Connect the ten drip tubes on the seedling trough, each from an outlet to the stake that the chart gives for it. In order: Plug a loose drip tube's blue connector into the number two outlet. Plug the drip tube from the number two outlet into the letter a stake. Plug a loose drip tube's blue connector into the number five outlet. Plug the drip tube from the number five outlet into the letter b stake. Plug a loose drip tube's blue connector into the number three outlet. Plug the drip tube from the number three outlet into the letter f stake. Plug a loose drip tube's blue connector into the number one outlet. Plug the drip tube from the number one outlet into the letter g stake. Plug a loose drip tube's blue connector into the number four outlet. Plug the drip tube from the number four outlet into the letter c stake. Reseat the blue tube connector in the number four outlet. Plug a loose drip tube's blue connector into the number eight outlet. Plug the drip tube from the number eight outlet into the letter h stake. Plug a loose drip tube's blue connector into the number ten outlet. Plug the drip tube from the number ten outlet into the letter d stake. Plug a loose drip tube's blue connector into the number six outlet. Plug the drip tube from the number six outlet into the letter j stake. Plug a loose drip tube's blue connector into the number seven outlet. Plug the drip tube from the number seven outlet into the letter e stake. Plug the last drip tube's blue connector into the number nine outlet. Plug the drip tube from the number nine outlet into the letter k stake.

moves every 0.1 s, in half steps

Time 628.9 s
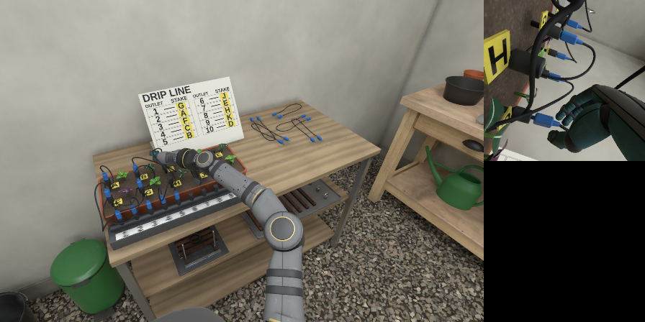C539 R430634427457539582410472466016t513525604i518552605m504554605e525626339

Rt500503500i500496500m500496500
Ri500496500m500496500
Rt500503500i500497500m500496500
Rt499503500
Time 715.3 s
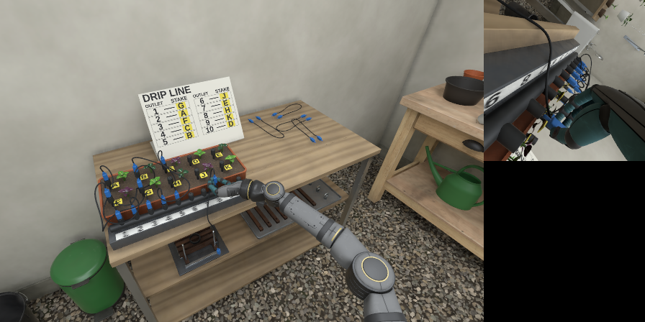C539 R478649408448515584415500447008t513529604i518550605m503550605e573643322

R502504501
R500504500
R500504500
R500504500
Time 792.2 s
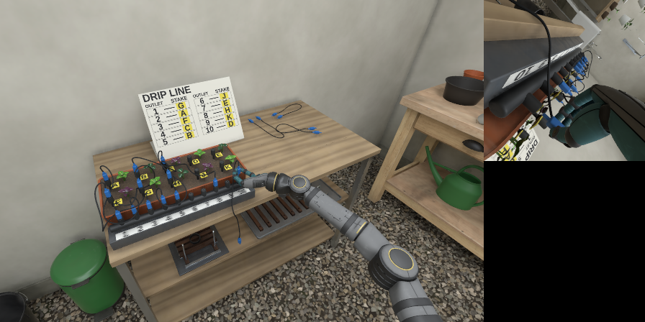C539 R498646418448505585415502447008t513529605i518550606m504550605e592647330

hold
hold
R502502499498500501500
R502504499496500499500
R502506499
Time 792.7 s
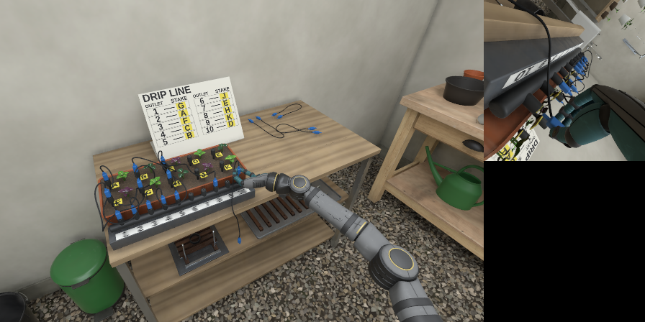C539 R498646418448505585415502447008t513529605i518550606m504550605e592647330

R500506500496500499500
R501504502496500499500
hold
hold
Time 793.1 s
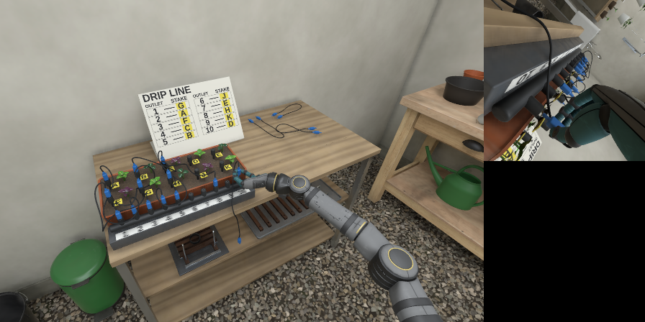C539 R498648418448508585415501447008t513529605i518550606m504550605e592647330

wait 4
R500500500
R500502500
Rt500515494
R502504499
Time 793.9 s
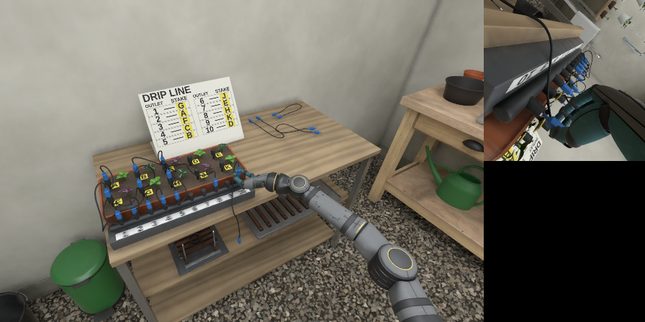C539 R498648418448508585415501447008t513529605i518550606m504550605e592647330

hold
R504504499
R502504499
hold
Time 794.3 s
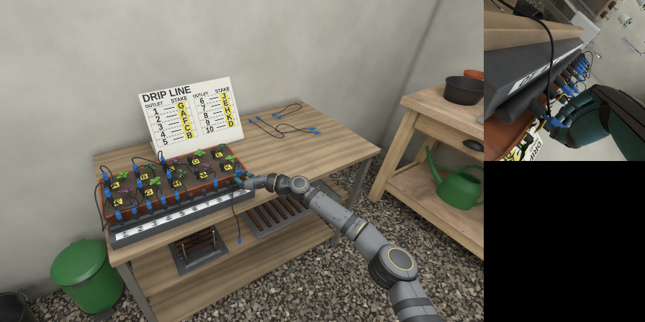C539 R498649418448508585415501447008t513529604i518549605m504550605e592647330

R500504500
hold
R500504500
R502504499
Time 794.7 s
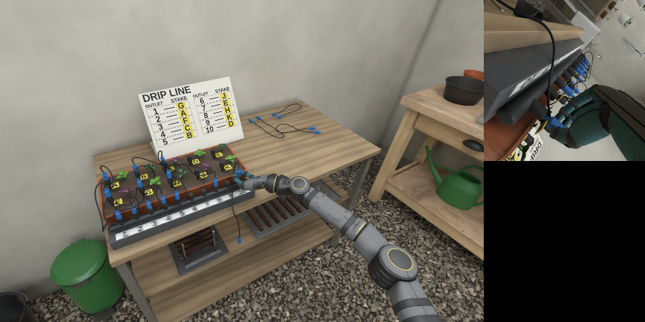C539 R498649418448508585415501447008t513529604i518549605m504550605e592648330

hold
R502504499
hold
hold
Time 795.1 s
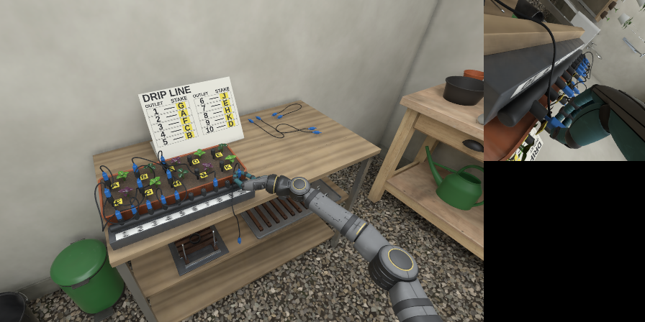C539 R498650418448508585415501447008t512529604i518549605m504550605e592648330

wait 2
R500504500
R498504501
R498506501
R498506501
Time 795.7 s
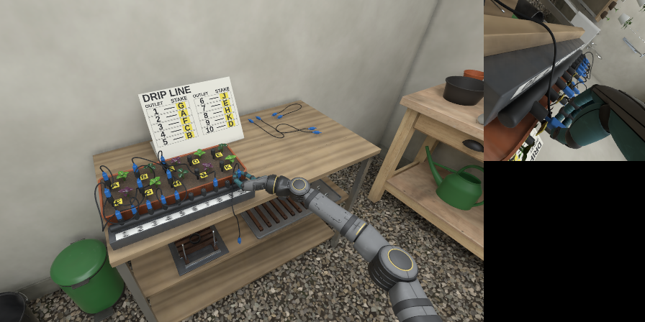C539 R498650418448508585415501447008t512529604i518549605m504550605e592648330

hold
R500506500
Rt503515495
hold
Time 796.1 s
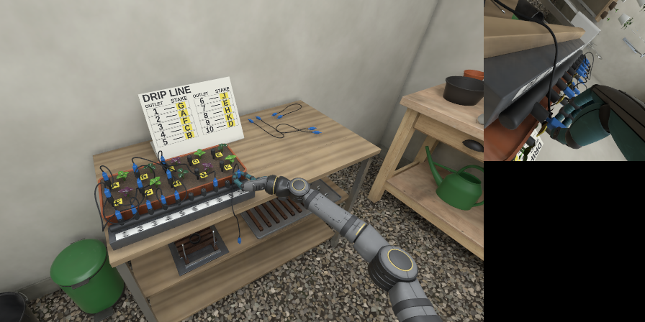C539 R498650418448508585415501447008t512529604i518549605m504550605e592648330

hold
Rt504523491i499485493m500492496
R499504502t505527488i499482492m500490496
Ri499482491m500490495
R499506502t505527487
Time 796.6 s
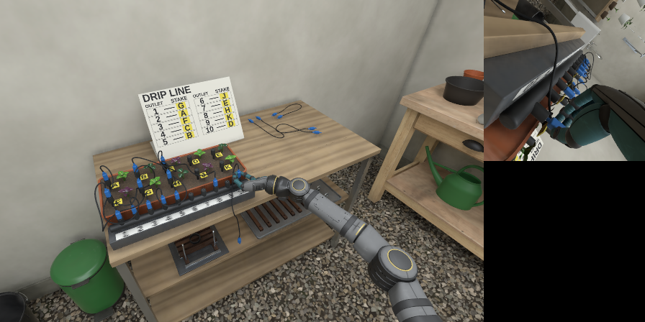C539 R498651418448508585415501447007t512529604i516549605m503549605e592649330

R499508502t505528487i500481491m501491496
R499508502
R501510502
R501512504i498483493
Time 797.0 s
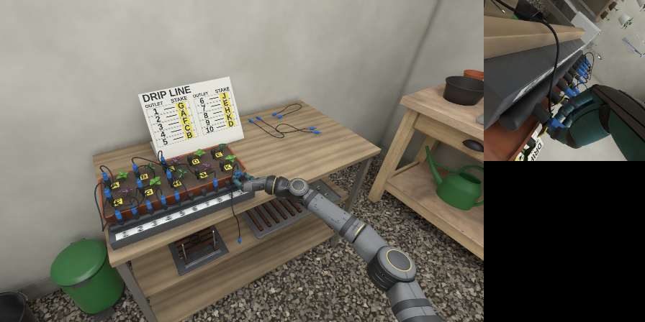C539 R498651418447508585415501447007t511529604i519548605m503549605e592649330

R503514503
R501514504
R501516504
R501516504t508528487i496485493m500490495
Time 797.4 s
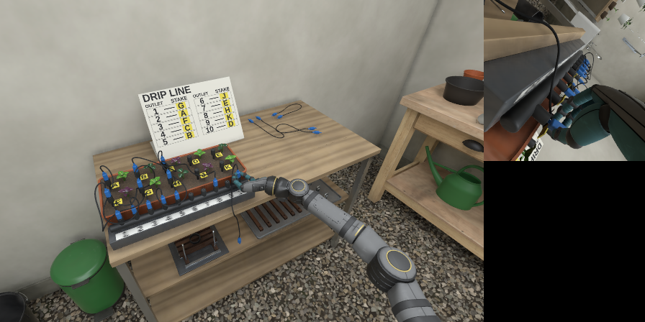C539 R498651418447507585415500447007t510529604i521548605m503550605e592649330

R501518504
R501518504t510528486i496484492
R502518506
R501520504t511528486m502491495
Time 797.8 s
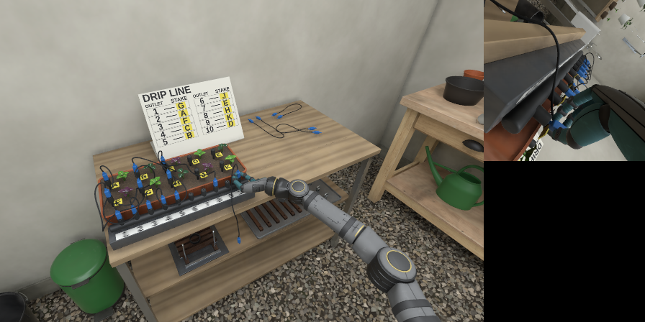C539 R498652418447507585415500447007t509529604i521548605m502550605e592650330

R501522504t507529486i495483492m502491496
R503524503
hold
R501520504
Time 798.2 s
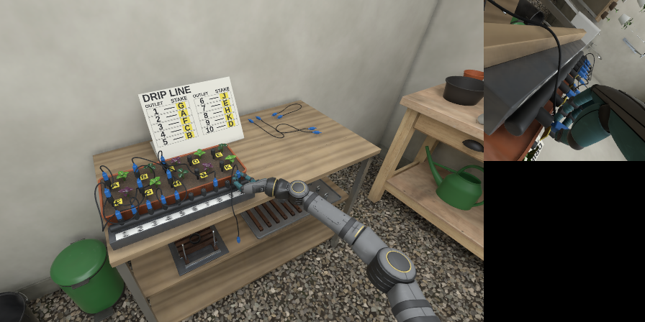C539 R498653418448507585415500447004t505531603i519545604m503551605e592650330

R501518502i498487494m501489495
R499518502
R499502502500500500500i497486493m501490495
R501508504499500496500
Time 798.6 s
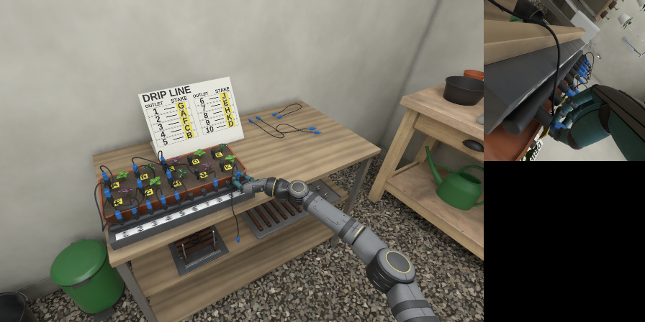C539 R498652418448506585415500447004t506531603i520544604m504551605e592651330

R501504504
Ri501484491
hold
hold
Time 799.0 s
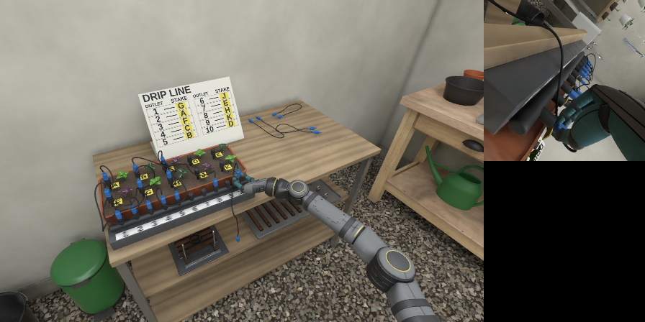C539 R498653418448508585415501447004t505531603i516545604m504551605e592650330

Rt510525489i501485492
Rt507516494i500490496m500494497
Rt503507498i501496498m500498499
Rt501500500i501500500m500501500
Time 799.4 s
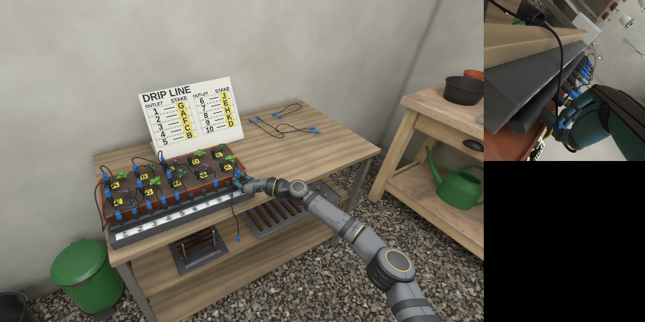C539 R498653418448508585415501447005t505530603i516546604m504551606e592650330

Rt500499500i500501500m500501500
Rt500499500i499503500m500502500
Rt501498500i500504500m500502500
Rt502495500i500507501m500505500
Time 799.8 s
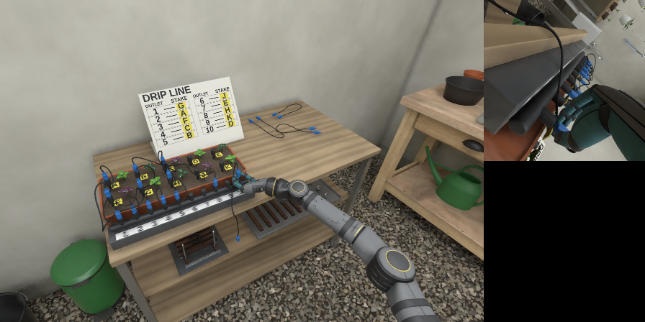C539 R498653418448508585415501447009t505528603i516546604m504553606e592650330

Rt505494501i501509502m500502500
Rt506496501i501510502
Rt505499501i501504501
Ri501501500
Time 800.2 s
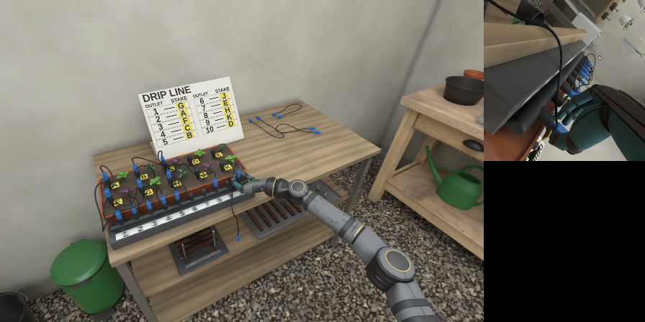C539 R498653418447508585415501447020t510523604i517556606m504556606e592650330

hold
Rt501500500
Rt501500500
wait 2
R500498500498500501500
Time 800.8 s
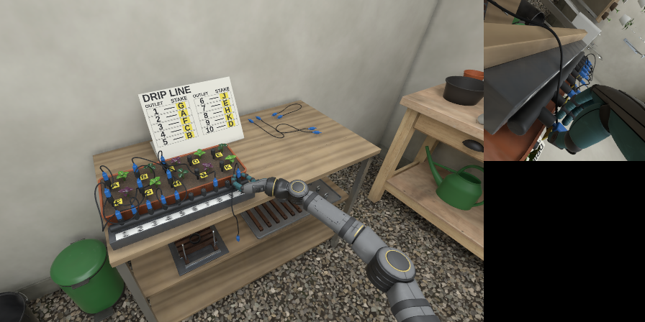C539 R498653418448508585415501447020t512523605i518556605m504556606e592650330

R500496500496500501500
R500494500493500504500
R500492500491500505500
R500492500490498507500
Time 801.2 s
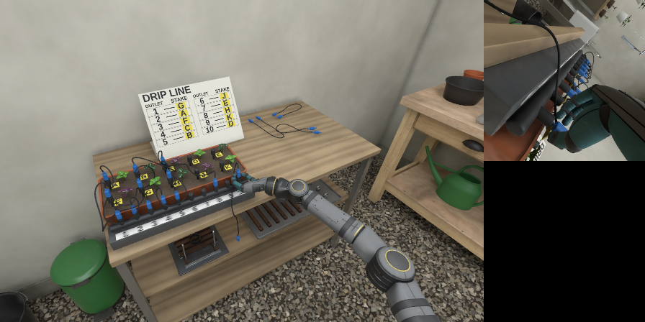C539 R498653418447510585415498447020t512523605i518556605m504556606e591650330

R501490502488498508500
R501490502488498508500
R501490502488500508500
R498492501490500507500
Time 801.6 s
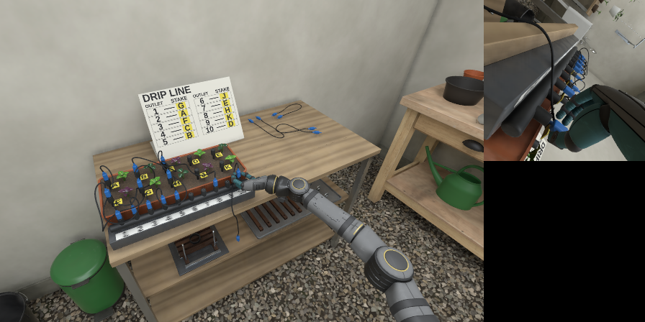C539 R498651418446513583416491447020t512523605i518556605m504556606e590649330

hold
R501496502495500504500
hold
hold
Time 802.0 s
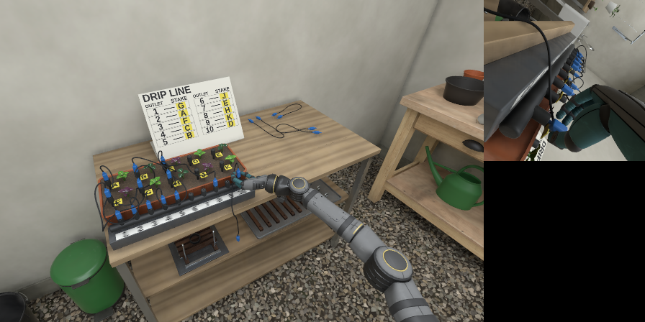C539 R498651419446514583416488447020t512523605i518556605m504556606e590649330

hold
hold
R502496499
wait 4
Rt500506500i500495500m500494500
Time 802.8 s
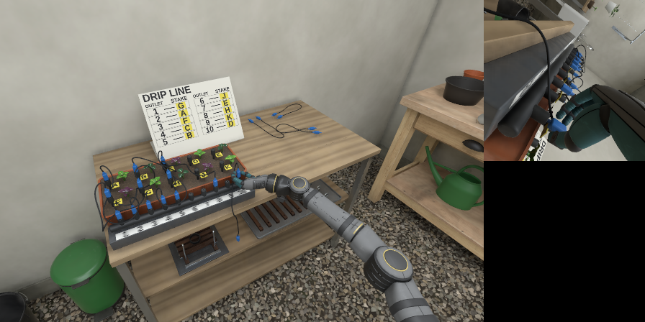C539 R498651419446514583416488447020t512523605i518556605m504556606e590649330

hold
Ri500495500m500494500
Rt500501500i500494500m500498500
Ri500495500m500499499
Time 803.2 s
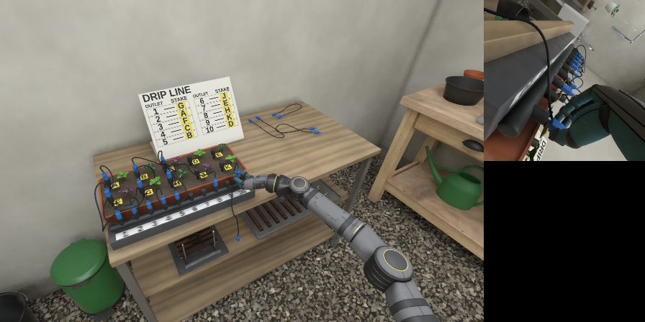C539 R498651419446514583416488447011t512527605i518550606m504551606e590649330

Rt500503499i500497500m500498499
Rt501510497i499496498m500496498
Rt502517494i499492496m500494497
Rt502522492i499488495m500492497
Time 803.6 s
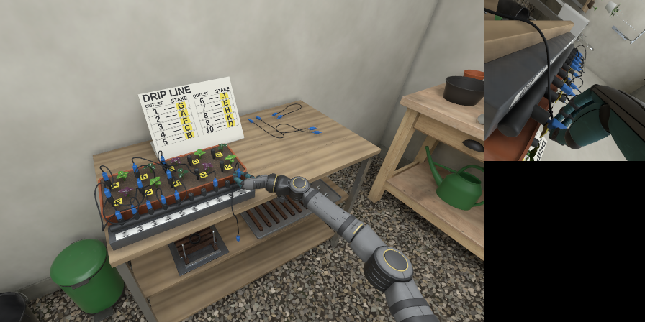C539 R498651419446514583416488447009t512528605i518549605m503550605e590649330

Rt502520492i499488495
hold
Rt504527487i499483492m501490495
Rt504530486i500481491m501489495
R500500500
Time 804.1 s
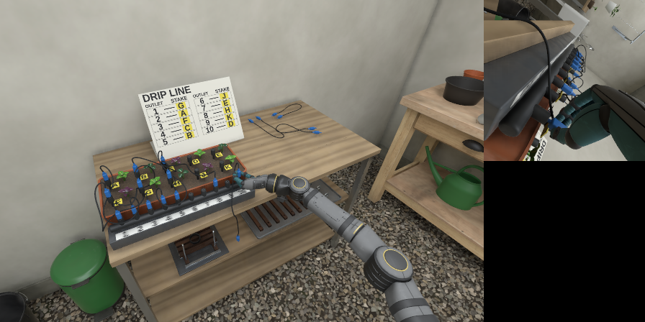C539 R498651419446514583416488447007t512529604i516548605m504549605e590649330

R500502500i500481491
R500502500t505530485
R500504500
R500506500
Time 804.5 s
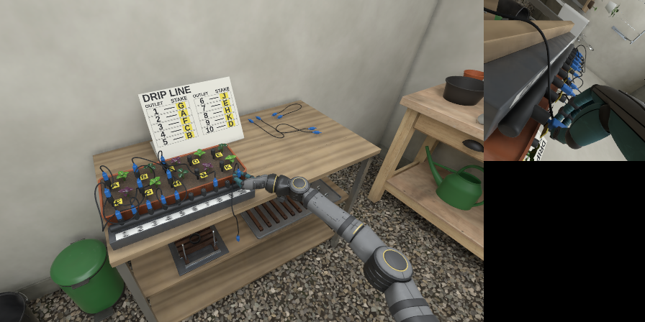C539 R498651419446514583416488447007t512529604i519548605m504549606e590649330

R502508499
R500510500
hold
R501512502
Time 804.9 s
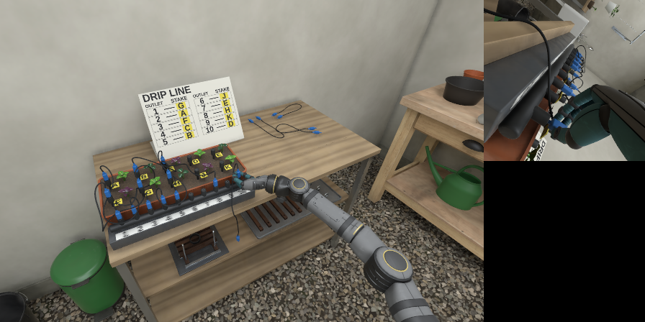C539 R498651418446514583416488447007t511529604i519548605m504550606e590649330

R501512502
R501514502
R501516502
R501516502
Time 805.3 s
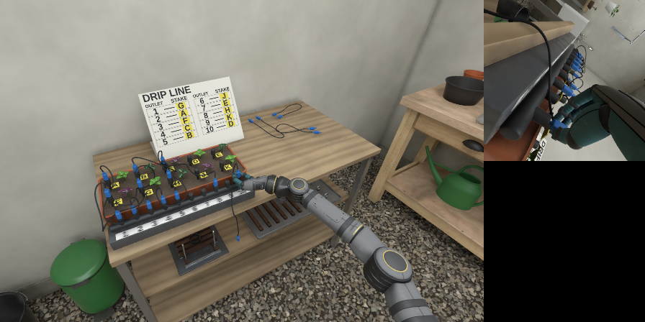C539 R498652418446514583416487447007t509529604i519547605m504550606e590650330

R502516501t509529486m500487494
R503516503
R503518503
hold
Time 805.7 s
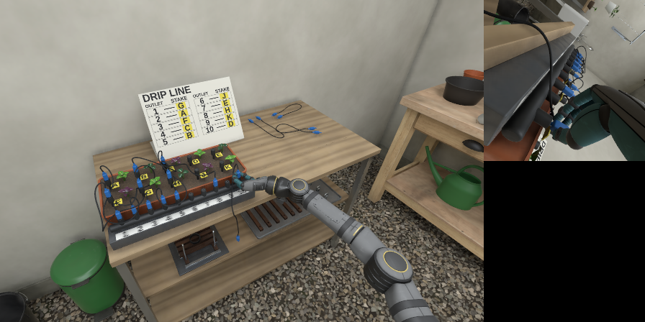C539 R498652418446514583416487447007t508530604i519547605m503550606e590650330

R501520504t511529486
R501518504
R501516504
Rt512530485
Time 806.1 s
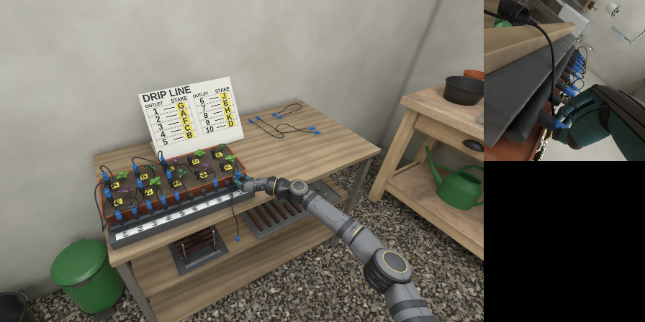C539 R498653418446513583416487447007t509529604i519547605m503550606e590651330

R501516504
hold
hold
hold
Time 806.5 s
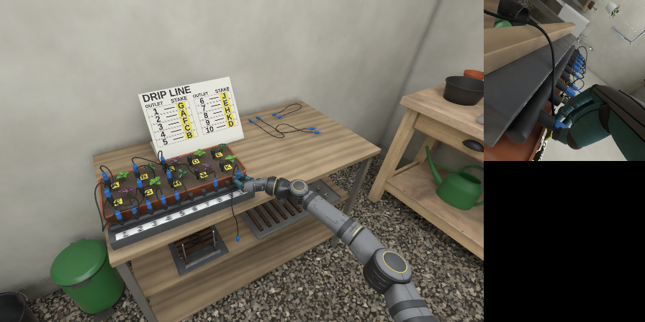C539 R498653418446513583416487447007t509529604i519548605m503550606e590651330

R501514504
R501504504
R501496504t513530485i497481490
R501492504
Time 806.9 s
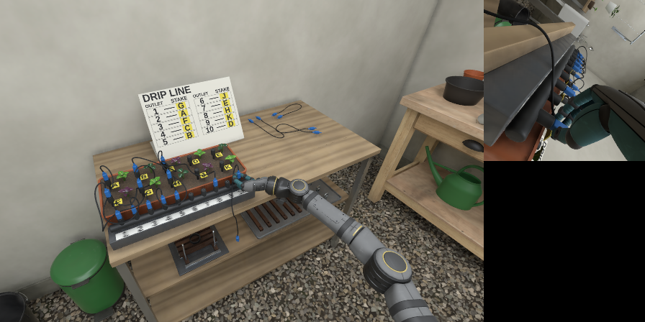C539 R498653419446514583416487447007t511529604i519548605m503550606e590651330

hold
hold
hold
hold
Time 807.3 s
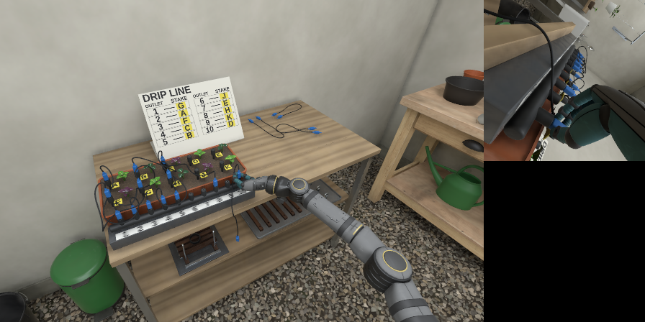C539 R498652419446514583416488447007t513529604i519548605m504549606e590650330

hold
hold
R500498500
hold
hold
R500496500
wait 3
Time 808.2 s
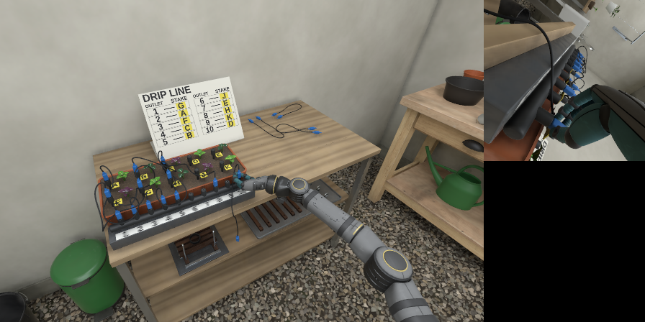C539 R498652419446514583416488447007t513529605i519548605m504549606e590650330

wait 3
R500496500
hold
R500494500
hold
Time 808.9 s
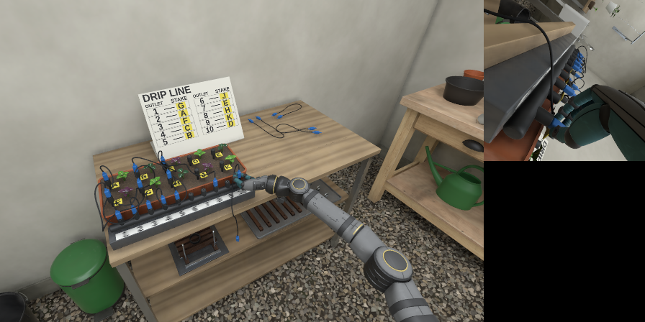C539 R498652419446515583416488447007t514528605i519548605m504549605e590650330

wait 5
R499494498
hold
Rt507531485m500490495
R499494498
hold
hold
hold
hold
R501492498t505531484
hold
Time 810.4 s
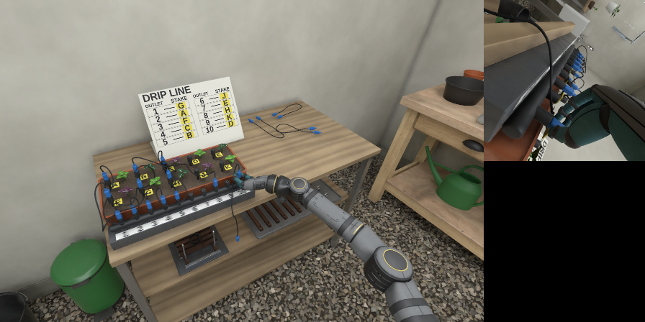C539 R498652419446515583416488447007t515528605i519547605m503548605e590649330

R499490498
hold
R499490498
hold
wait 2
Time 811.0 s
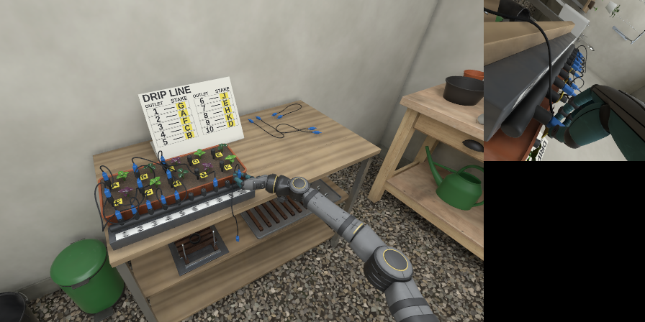C539 R498651419446515583416488447007t515528605i519547605m503548605e590649330

Rt503531485
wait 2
R499496498t501517494i498490496m501495498
R501498498t501500500i500499500m500499500
Rt500499500i500501500m500501500
Rt500499500i500502500m500502500
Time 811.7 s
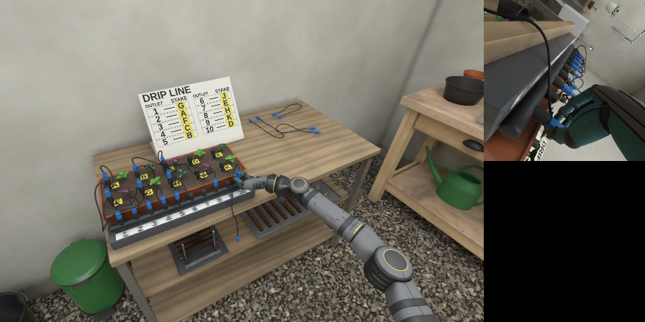C539 R498651419446514583416488447011t516525605i519548605m503549606e590649330

Rt500499499i500502499m500502499
Ri500503500m500503500
Rt499495499i500506500m500506499
Rt498497500m500505500
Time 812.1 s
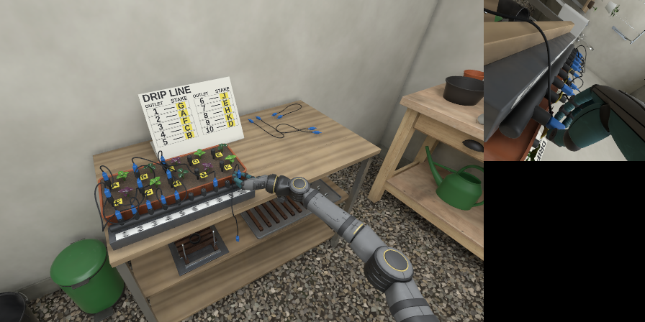C539 R498651419446514583416488447016t516524604i519552605m503553605e590649330

Ri499504500
Rt498500500m501501500
hold
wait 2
R507498490
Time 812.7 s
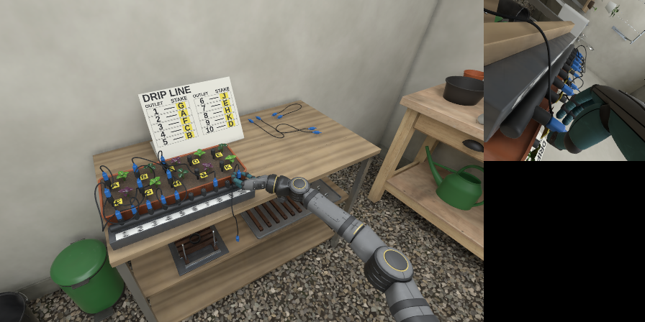C539 R498651419446514583416488447021t513522604i518556605m504556605e590649330

R517496474
R528494454
R535494435501500498500t499499500i500502500m500502500
R534496415500502494500
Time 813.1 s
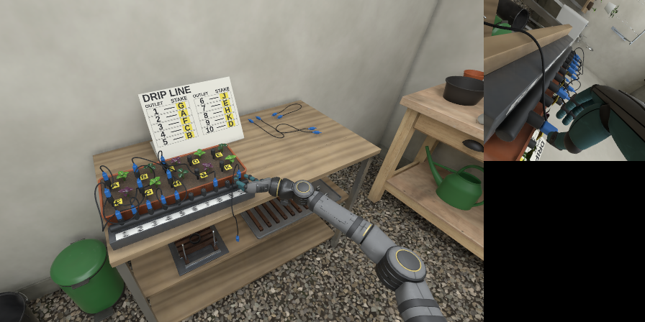C539 R501651414446514583416488448022t513522604i518556605m504556605e599649329

R529498400499502490500t500497500i500503500m500503500
R519504388497504484500
R514510385494504481500t500497500i500503500m500503500
R510528391494506479500
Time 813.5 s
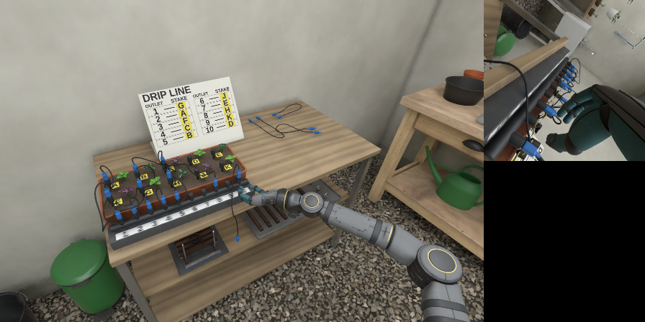C539 R505650398449518584414493450027t513519604i518559605m504560605e614640326

R507548402492504479500t500498500
R505572430491504482500
R500590456490502486500
R498602478489500491500
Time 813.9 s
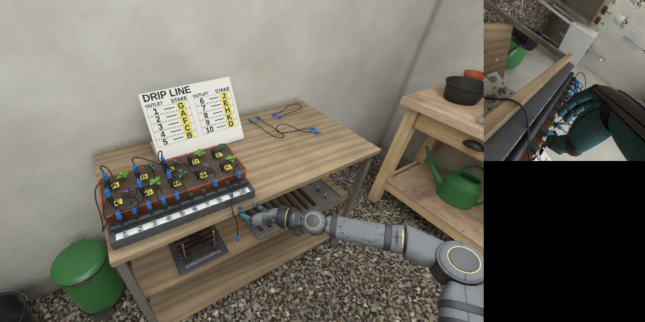C539 R506659386453526585412499452030t513518604i518561605m504561605e618631322

R494608487490500493500
R495612491490500495500
R495616491490500495500
R495612491490500495500
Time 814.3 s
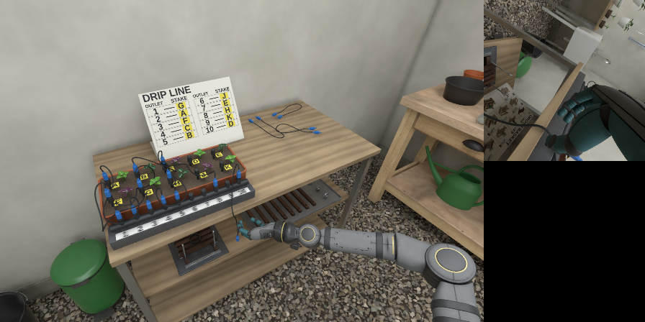C539 R505676384454532583412500452031t513518604i518561605m504561605e617638324

R495602491490500495500
R496584495
R499564496493500496500
R499540496
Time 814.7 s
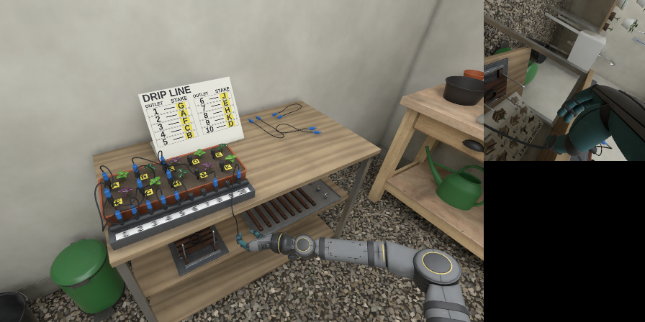C539 R504690383455536582412499452031t513518604i518561605m504561605e615646326

hold
R500508500
R501502502500500500500
hold
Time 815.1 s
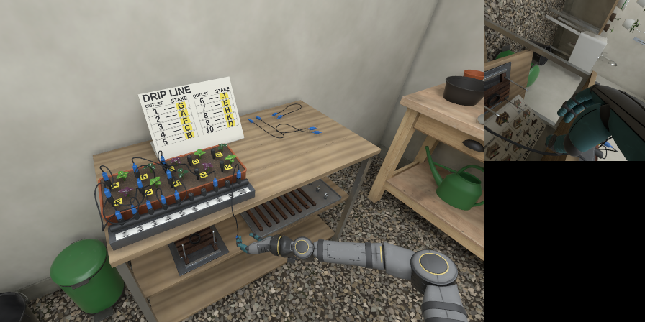C539 R504693382455538581412499452031t513518604i518561605m504561605e615647326

hold
R500500500
R500510500e502512499
R500526500e500528500
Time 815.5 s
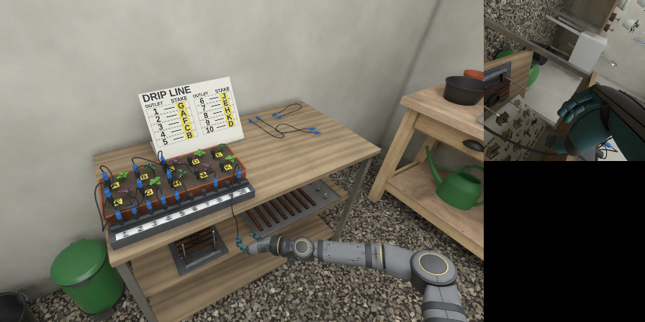C539 R504694383455538581412499452031t513518604i518561605m504561605e615648326

R500546500e500548500
R500562500e500562500
R500570500e500572500
R500570500e500572500
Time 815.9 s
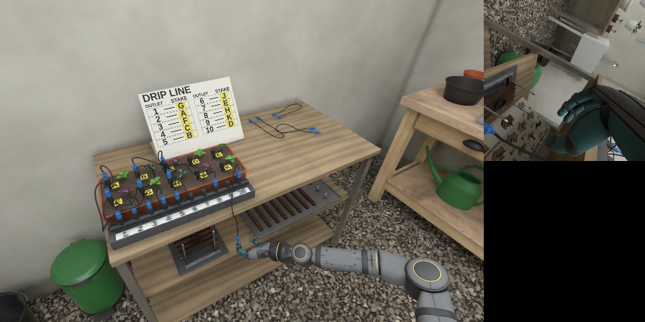C539 R504703383455538581412499452031t513518604i518561605m504561605e615656326

R502562499e499564498
R502544499e502546499
hold
hold
